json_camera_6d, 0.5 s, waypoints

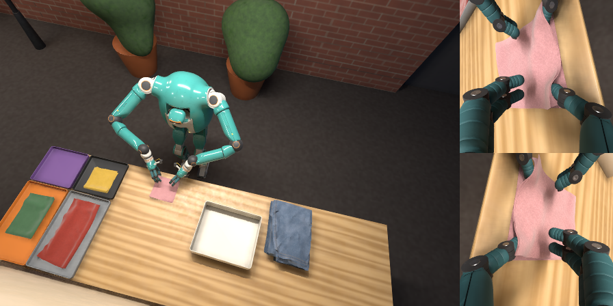R -492 178 1755, 34 86 38, 3 40 -92, 35, tips 0 -27 145, 12 25 147, -12 25 146. L -387 202 1747, -63 64 44, 31 -31 90, 35, tips 0 27 145, 12 -25 146, -12 -25 146. Base. Camera 2483, 5 -48 -87
{"right": {"position": [-0.492, 0.178, 1.755], "rotation": [0.941, -0.319, -0.109, 0.029, 0.398, -0.917], "gripper": 0.035, "thumb": [0.000, -0.027, 0.145], "index": [0.012, 0.025, 0.147], "middle": [-0.012, 0.025, 0.146]}, "left": {"position": [-0.387, 0.202, 1.747], "rotation": [-0.714, -0.700, 0.007, 0.313, -0.310, 0.898], "gripper": 0.035, "thumb": [0.000, 0.027, 0.145], "index": [0.012, -0.025, 0.146], "middle": [-0.012, -0.025, 0.146]}, "base": [0.000, 0.000, 0.000]}

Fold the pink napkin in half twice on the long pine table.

{"right": {"position": [-0.486, 0.152, 1.766], "rotation": [0.942, -0.319, -0.108, 0.029, 0.397, -0.917], "gripper": 0.036, "thumb": [0.000, -0.027, 0.145], "index": [0.012, 0.026, 0.146], "middle": [-0.012, 0.026, 0.146]}, "left": {"position": [-0.380, 0.175, 1.757], "rotation": [-0.715, -0.700, 0.007, 0.313, -0.310, 0.898], "gripper": 0.036, "thumb": [0.000, 0.027, 0.145], "index": [0.012, -0.027, 0.146], "middle": [-0.012, -0.027, 0.146]}, "base": [0.000, 0.000, 0.000]}
